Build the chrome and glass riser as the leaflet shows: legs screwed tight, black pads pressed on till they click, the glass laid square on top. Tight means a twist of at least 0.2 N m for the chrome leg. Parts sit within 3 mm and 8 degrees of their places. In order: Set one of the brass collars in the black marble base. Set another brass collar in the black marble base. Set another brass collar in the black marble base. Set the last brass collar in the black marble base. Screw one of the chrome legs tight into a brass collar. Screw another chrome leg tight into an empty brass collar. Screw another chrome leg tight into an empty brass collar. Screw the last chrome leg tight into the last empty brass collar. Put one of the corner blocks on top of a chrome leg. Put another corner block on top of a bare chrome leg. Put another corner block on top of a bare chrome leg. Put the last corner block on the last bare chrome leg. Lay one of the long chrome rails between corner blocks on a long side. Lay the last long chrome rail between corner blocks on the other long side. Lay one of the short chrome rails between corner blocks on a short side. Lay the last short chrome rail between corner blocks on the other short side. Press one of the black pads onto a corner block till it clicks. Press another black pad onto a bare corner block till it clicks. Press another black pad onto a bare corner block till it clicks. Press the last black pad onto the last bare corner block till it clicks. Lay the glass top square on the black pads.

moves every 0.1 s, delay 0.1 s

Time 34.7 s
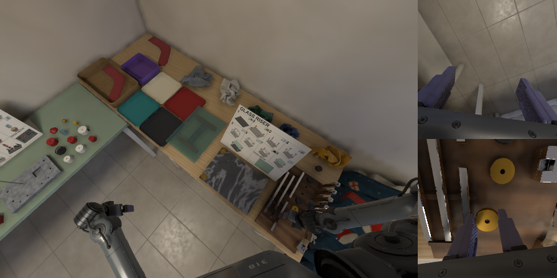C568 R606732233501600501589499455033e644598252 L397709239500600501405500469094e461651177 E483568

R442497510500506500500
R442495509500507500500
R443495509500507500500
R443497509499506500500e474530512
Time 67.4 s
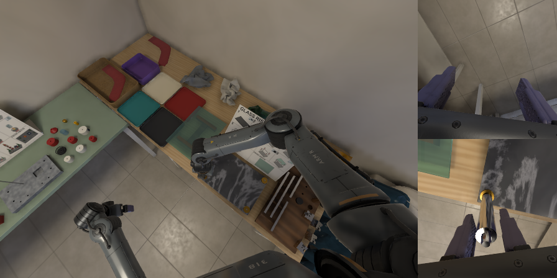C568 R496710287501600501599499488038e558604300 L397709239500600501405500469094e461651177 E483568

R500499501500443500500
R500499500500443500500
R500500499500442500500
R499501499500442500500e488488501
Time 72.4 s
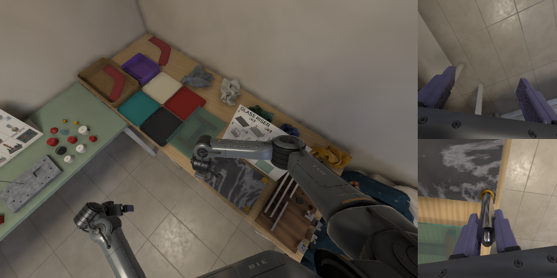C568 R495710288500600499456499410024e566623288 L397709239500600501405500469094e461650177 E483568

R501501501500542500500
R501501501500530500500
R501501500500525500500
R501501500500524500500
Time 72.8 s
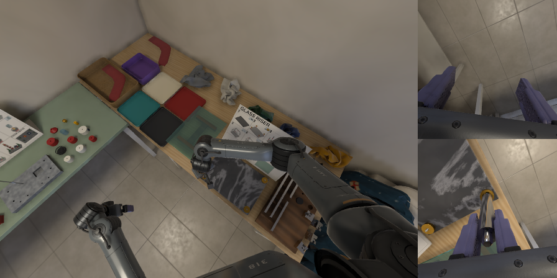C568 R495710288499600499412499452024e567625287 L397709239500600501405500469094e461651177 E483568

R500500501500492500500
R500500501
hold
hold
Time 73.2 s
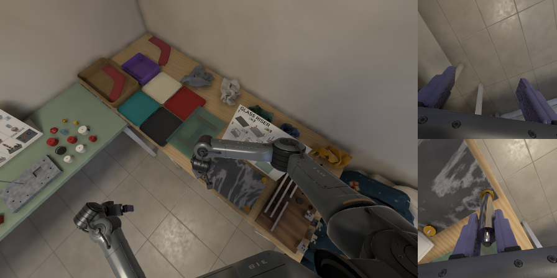C568 R495710288499600499415499447024e567625287 L397709239500600501405500469094e461651177 E483568

hold
R500500500500498500516
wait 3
R500500500
hold
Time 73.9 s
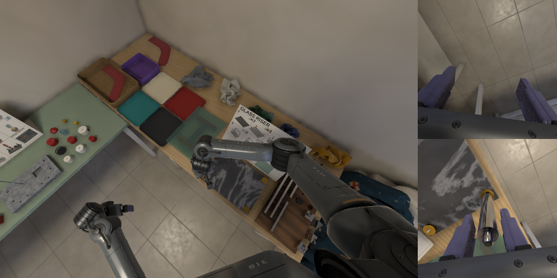C568 R495710288499600499416499446040e567625287 L397709239500600501405500469094e461651177 E483568

hold
hold
R500488500e499489510
R501474500500499500500e499476520
R506457501500497500500e503462529
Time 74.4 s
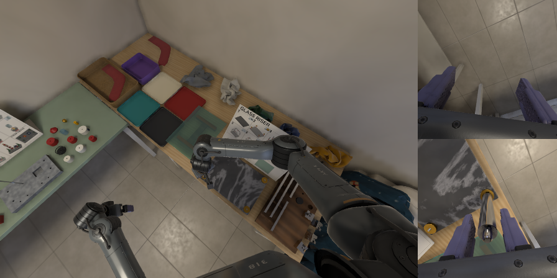C568 R495707288499600499416499446040e567623289 L397709239500600501405500469094e461651177 E483568

R515447498500493500506e509450533
R534455494500489500500e524447530
R553472490499486499500e542461517
R564490487499486499500e556481502
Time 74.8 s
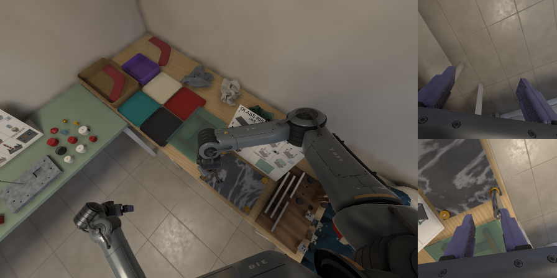C568 R509687286499600500425499433040e577600303 L397709240500600501405500469094e461651177 E483568

R567502486499487499500e563492491
R566507486499487500500e565493484
R564506487499487500500
R564505487500488500500
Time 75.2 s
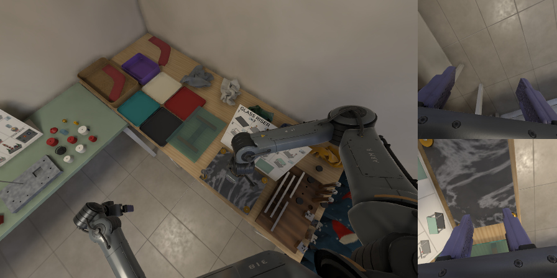C568 R535688280499600499438499421046e598597299 L397709239500600501405500469094e461650177 E483568

R562503486500488500500
R561503485500488500500
R562504485500488500500
R564503486500487499500
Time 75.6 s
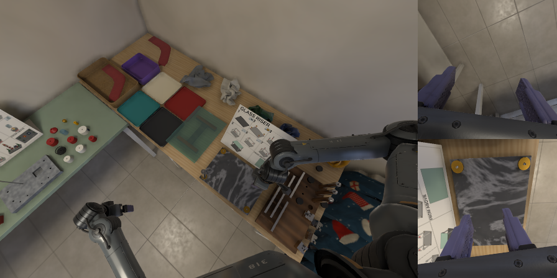C568 R562689274500600499454499411046e626591284 L397709239500600501405500469094e461651177 E483568

R564502488500487500500
R565504488500488500500
R566505488500488500500
R565506488500487500500
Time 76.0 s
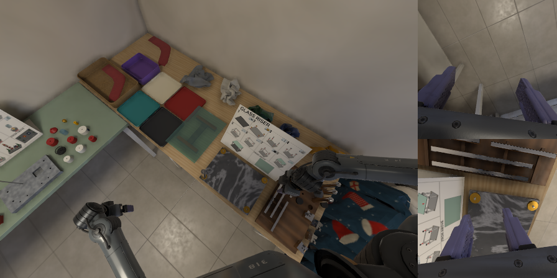C568 R590691269500600499471499404046e647577260 L397709239500600501405500469094e461651177 E483568

R565506489500487500500
R565505489500487500500e510474460
R566504488500487500500e506477465
R565502487500488500500
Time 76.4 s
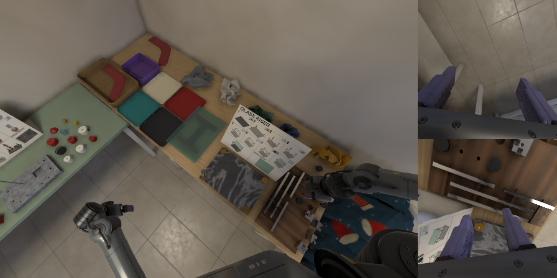C568 R619694264501600498490499401046e654564241 L397709239500600501405500469094e461651177 E483568

R564501486500488500500
R561503488501487500500
R555507489501488500500
R534513493500493500500
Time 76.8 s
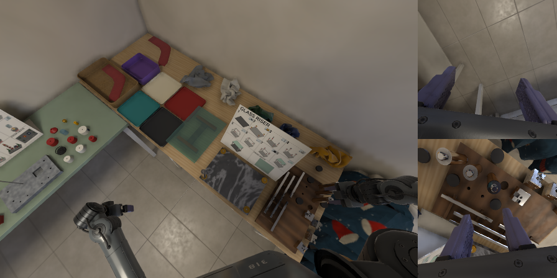C568 R650695257501600499511499401046e654556232 L397709239500600501405500469094e461651177 E483568

R514517498
R503513500
hold
hold
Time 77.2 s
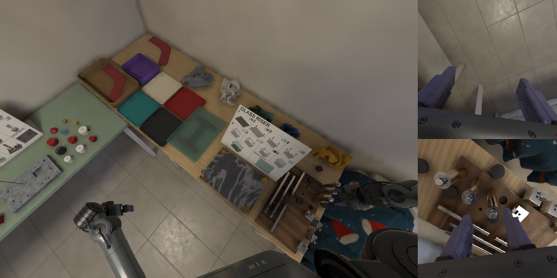C568 R653700256500600499513499401046e654559236 L396709239500600501405500469094e461651177 E483568

hold
R499500501
hold
hold
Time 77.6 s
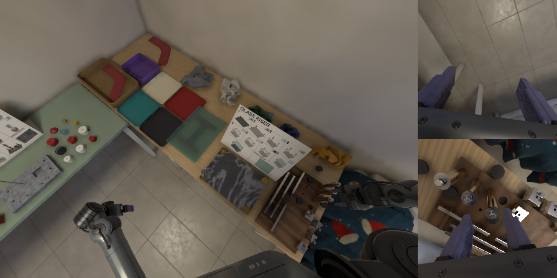C568 R653700257501600499512499401046e654559236 L397709239500600501405500469094e461651177 E483568

R499500501
hold
hold
hold
R500503497500494500500
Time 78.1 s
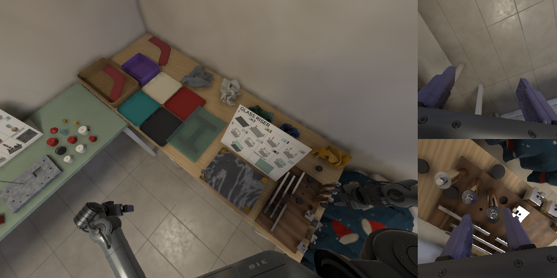C568 R653700257501600499512499401046e654559236 L397709239500600501405500469094e461651177 E483568

R500506495500488500500
R500507494500486500500e500506503
R499508494500486500500e500506503
R499512495500489500500
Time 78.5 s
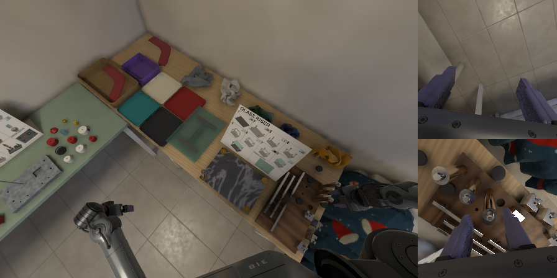C568 R653702255501600499526499404046e654561237 L397709239500600501405500469094e461651177 E483568

R500518497500493500500
R500521499
R500520499500499500500
R500517500
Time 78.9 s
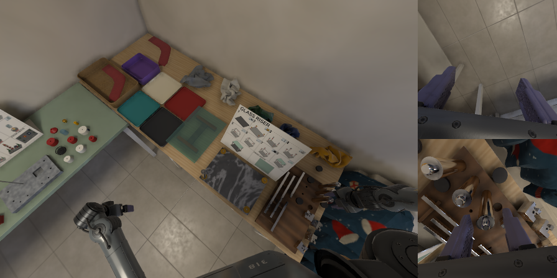C568 R653711254501600499537499407046e653568245 L397709239500600501405500469094e461651177 E483568

R500513500
R500507500
hold
hold
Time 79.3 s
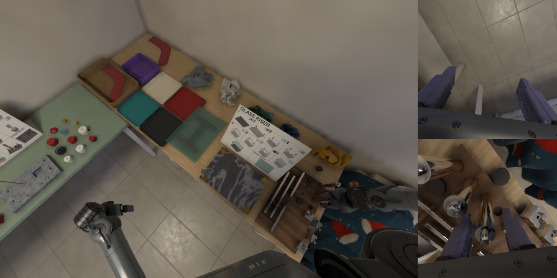C568 R653715254501600499538499407046e652572248 L397709239500600501405500469094e461651177 E483568

R500499500500500500467
R500500499
R499500499
hold
R500500500
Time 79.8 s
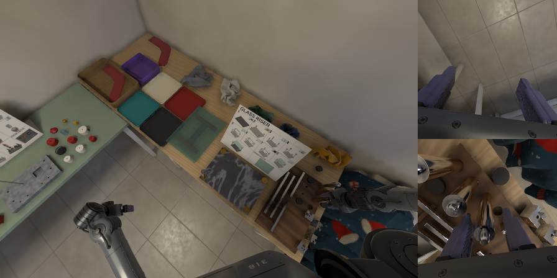C568 R653715253501600499538499407044e652571248 L397709239500600501405500469094e461651177 E483568

hold
hold
hold
hold
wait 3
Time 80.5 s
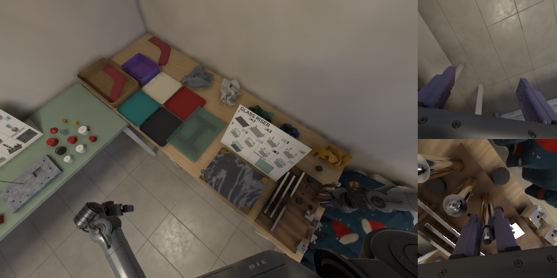C568 R653715253501600500538499407024e652571247 L397709239500600501405500469094e461651177 E483568

R501500498
hold
hold
hold
R501491498
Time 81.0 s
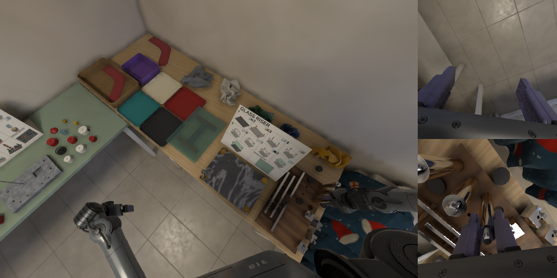C568 R653715253500600500538500407024e652571247 L397709239500600501405500469094e461651177 E483568

R500481499499499499500
R498471500499494499500e504474482 Le499500500
R492466505499486500500e503472481
R475471517500472501500e501479487
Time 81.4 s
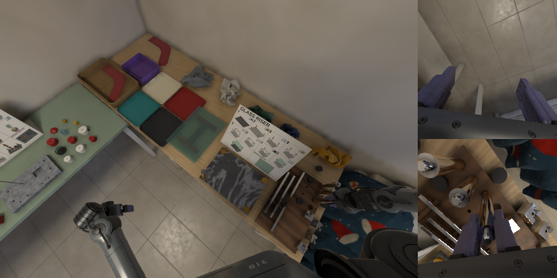C568 R653708253502600499541499409024e653565242 L397709239500600501405500469094e461651177 E483568

R458479527500460501500e500492496
R450483530500455500500
R450483531500455500500
R448484529500454501500
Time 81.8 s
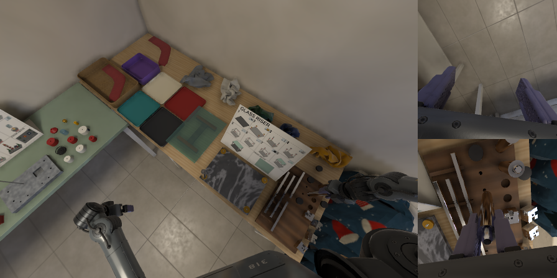C568 R637697263502600500582498443024e654559239 L396709239500600501405500469094e461651177 E483568

R446484530500454501500
R446488529500454500500
R446493529500454500500
R446498530500454500500
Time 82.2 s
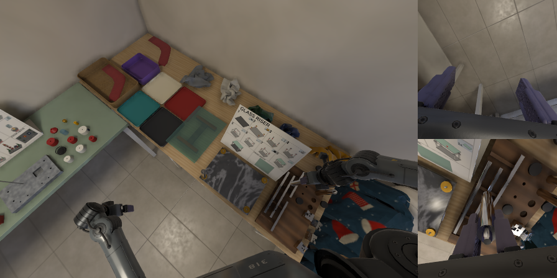C568 R614691275501600501599499510024e652565247 L397709239500600501405500469094e461651177 E483568

R446500532500454500500
R448502531500455500500
R449504529500455500500e472531542
R448506528500455500500
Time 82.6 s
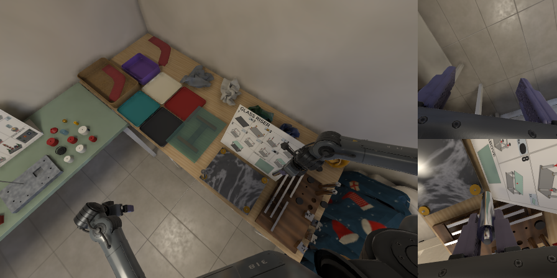C568 R591690289501600501569499572024e645579263 L397709239500600501405500469094e461651177 E483568

R448505530500455500500
R449506530499455500500
R448508531500455501500
R448509530500455501500e452512537
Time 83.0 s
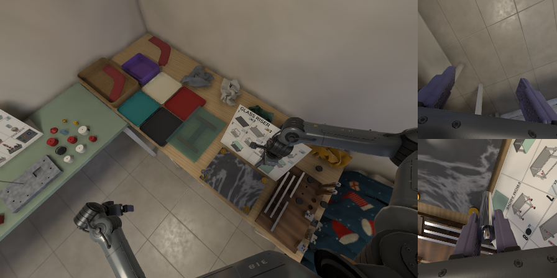C568 R568693302500600501507499600024e629591281 L397709239500600501405500469094e461651176 E483568

R448509529500454500500e448506536
R448507531501455500500
R451506529500457500500
R463506522500466500500
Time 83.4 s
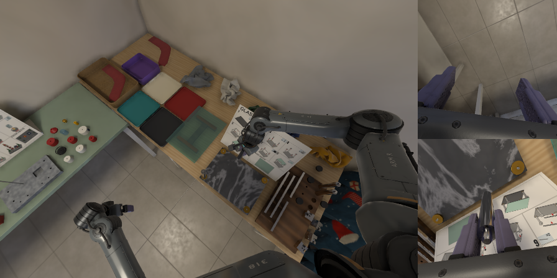C568 R545697315499600500442499581024e607595296 L397709239500600501405500469094e461651176 E483568

R474506514500476501500e470497512
R479506509500481501500e468481516
R479505510501483500500e458464521
R483507511501486500500e457467517
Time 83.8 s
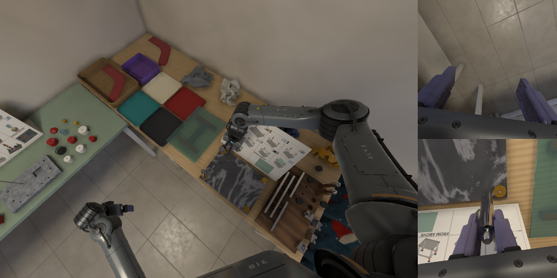C568 R530701323499600499412499548024e585588306 L397709239500600501405500469094e461651177 E483568

R490513508500493500500e470488507
R496515503e483503501
R498508500
hold
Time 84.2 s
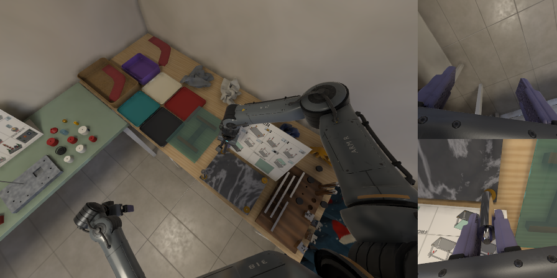C568 R526706326499600500408499539024e576586307 L397709239500600501405500469094e461651177 E483568

hold
R500500500
R500501501
R500502503
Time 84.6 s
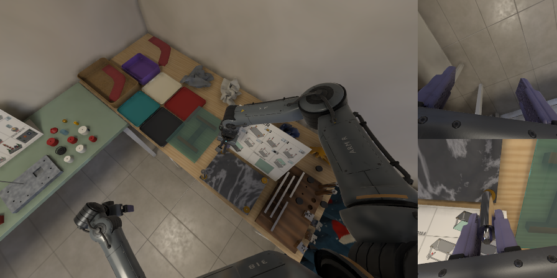C568 R526706326499600500408499539024e576586307 L397709239500600501405500469094e461651177 E483568

R500503503
R500504502
R500504502
R500503501
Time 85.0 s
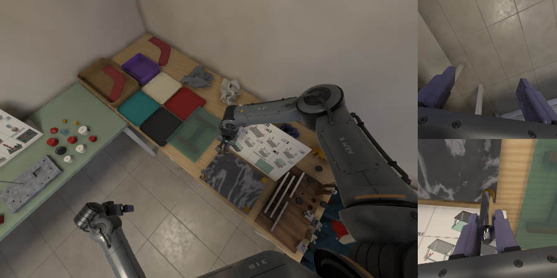C568 R526708327499600500408499539024e575587307 L397709239500600501405500469094e461651177 E483568

R500503500e496499501
R501505500501500500500e496500501
R501507500e497502500
hold
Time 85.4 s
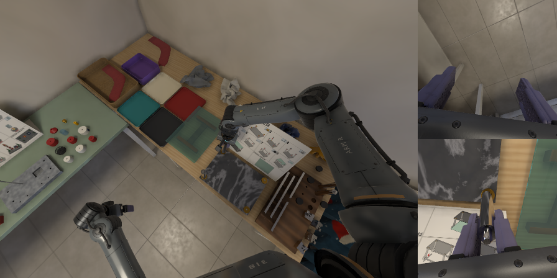C568 R526707327499600499408499539024e573586307 L397709240500600501405500469094e461651176 E483568

hold
R501504499
R501502499
R501500499
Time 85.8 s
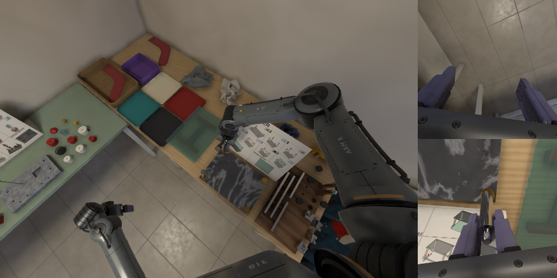C568 R526707327499600500408499539024e574586307 L397709239500600501405500469094e461651177 E483568

R501498499
R501498500
hold
R500501501
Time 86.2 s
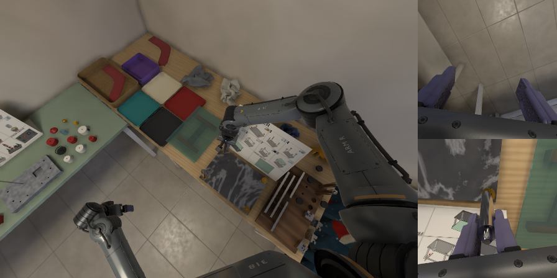C568 R526707327499600500408499539024e574585308 L397709239500600501405500469094e461651177 E483568

R500503500
R500503500
R500505500
R500507500
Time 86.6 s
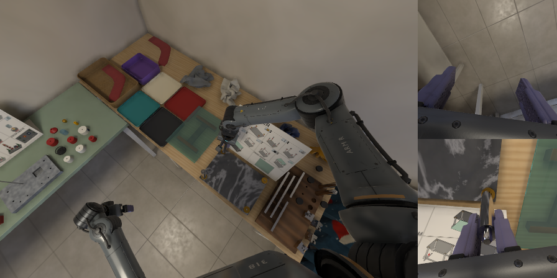C568 R526707327499600500408499539024e574586307 L397709239500600501405500469094e461651176 E483568

R500508499
hold
hold
R501507499
R501505499
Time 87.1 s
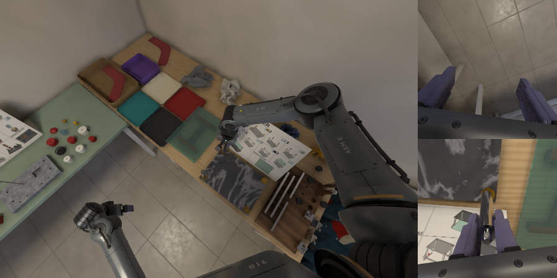C568 R526707328499600499408500539024e573586307 L397709240500600501405500469094e461651176 E483568

R500502499
R500499499
R500499501501500500500
R500499503
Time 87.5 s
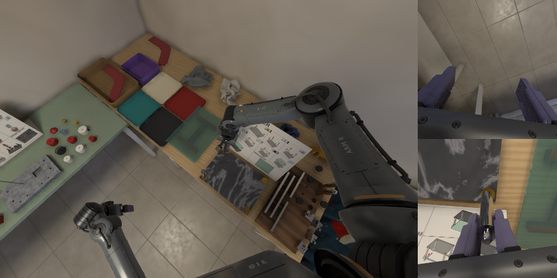C568 R526707327499600500408499539024e574585307 L397709239500600501405500469094e461651177 E483568

R500501502
R499502500
R499503500
R500504501
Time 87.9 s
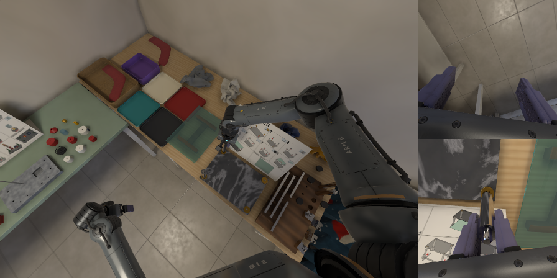C568 R526708328499600501408499539024e574586307 L397709239500600501405500469094e461651177 E483568

R501504501
R501504501
hold
hold
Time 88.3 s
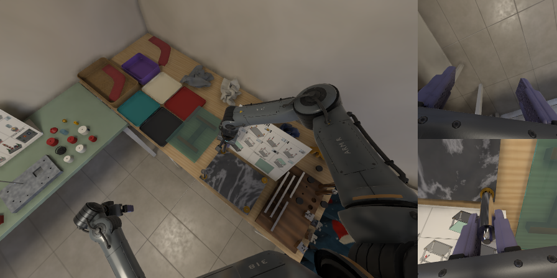C568 R526709328499600500408499539024e573587307 L397709239500600501405500469094e461651177 E483568

R501503501500524500500
R501504501499549500500
R502504500499557500500
R502504499500558500500
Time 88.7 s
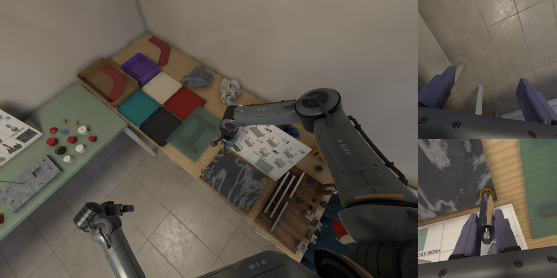C568 R526709328499600501435499576024e575590306 L397709239500600501405500469094e461651177 E483568

R502504499500558500500
R502503498500558500500
R502503498500558500500
R501503499500559500500
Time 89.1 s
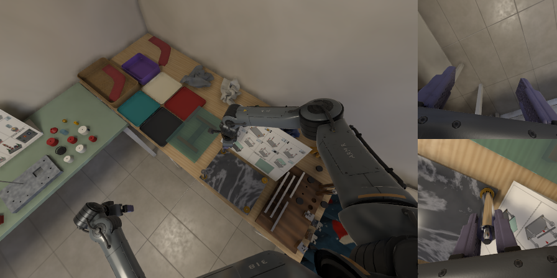C568 R526709327500600501527499596024e581598303 L397709239500600501405500469094e461651177 E483568

R501504499500559500500
R501504499500558500500
R501504499501558500500
R501504499501558500500
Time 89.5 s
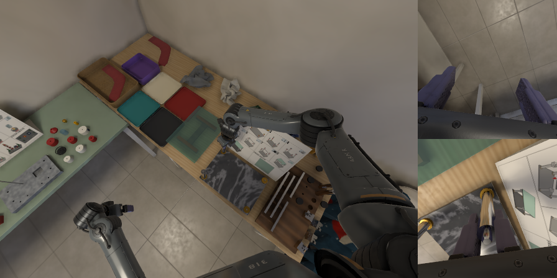C568 R526709327501600501591499541024e583604300 L397709239500600501405500469094e461651177 E483568

R500504499500558500500
R500504499500559500500
R500504499501558500500
R500505500500558499500e500512492
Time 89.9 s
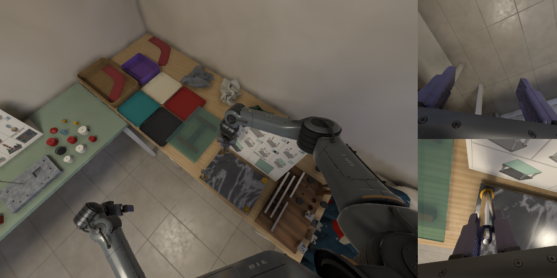C568 R525709327501600500594499467024e584609297 L397709239500600501405500469094e461651176 E483568

R500504500500558499500e499511492
R500504500500558499500e499512491
R501504500500558499500e499513491
R501504500500558499500e498513491
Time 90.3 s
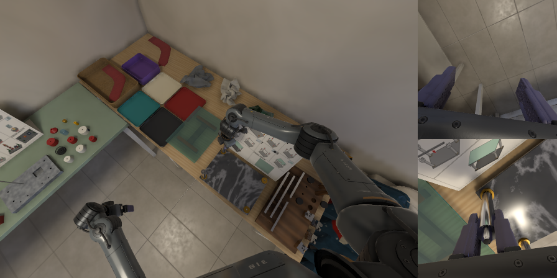C568 R525709327501600499536499407024e585614294 L397709239500600501405500469094e461651177 E483568

R501504500500558499500e498513491
R501504500500559499500e497512491
R501504500500559500500
R501504501500558500500
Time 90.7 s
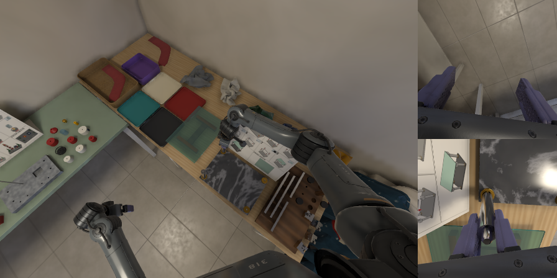C568 R525709328500600499451499413024e584619290 L397709239500600501405500469094e461651177 E483568

R501504500500558500500
R501504500500558500500
R501504500500558500500
R501504500500558500500
